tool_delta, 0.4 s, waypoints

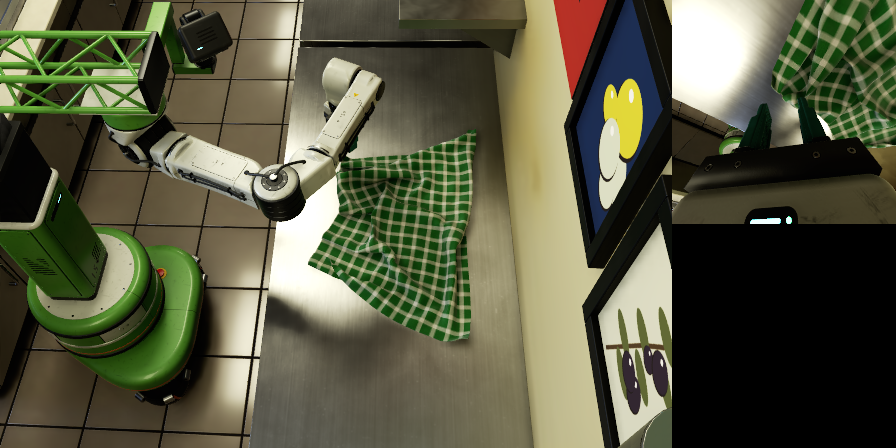R -37 1320 1104, 0 100 -1, 68 -1 -74, 39. Camera 2339, -4 84 54, 100 5 0

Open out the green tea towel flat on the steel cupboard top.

R516481559500501444503
